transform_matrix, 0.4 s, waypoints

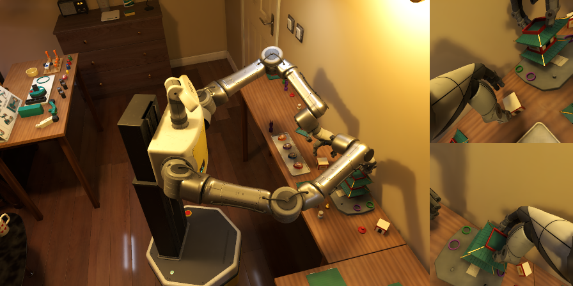R 778 29 921, 0 0 -100, 93 38 0, 48, tips 13 18 134, 26 82 136, 7 82 136, -11 47 60. L 663 186 863, 0 -1 -100, -99 -15 0, 61, tips 12 -12 134, 25 -89 136, 7 -89 135, -11 -43 71. Base. Camera 424 -972 1995, -17 71 -68, 98 16 -8
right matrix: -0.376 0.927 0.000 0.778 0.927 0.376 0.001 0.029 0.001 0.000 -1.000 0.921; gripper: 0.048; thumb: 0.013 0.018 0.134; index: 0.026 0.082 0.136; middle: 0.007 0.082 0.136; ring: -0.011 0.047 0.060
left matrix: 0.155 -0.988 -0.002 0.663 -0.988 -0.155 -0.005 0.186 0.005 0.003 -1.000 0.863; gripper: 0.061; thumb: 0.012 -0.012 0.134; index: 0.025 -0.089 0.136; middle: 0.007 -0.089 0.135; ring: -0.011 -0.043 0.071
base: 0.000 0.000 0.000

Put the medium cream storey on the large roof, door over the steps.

right matrix: -0.360 0.933 -0.001 0.780 0.933 0.360 0.001 0.029 0.001 -0.001 -1.000 0.911; gripper: 0.033; thumb: 0.013 0.036 0.131; index: 0.025 0.073 0.134; middle: 0.007 0.073 0.133; ring: -0.011 0.046 0.060
left matrix: 0.155 -0.988 -0.002 0.663 -0.988 -0.155 -0.005 0.185 0.005 0.003 -1.000 0.827; gripper: 0.058; thumb: 0.012 -0.014 0.134; index: 0.025 -0.087 0.136; middle: 0.007 -0.088 0.135; ring: -0.011 -0.043 0.072
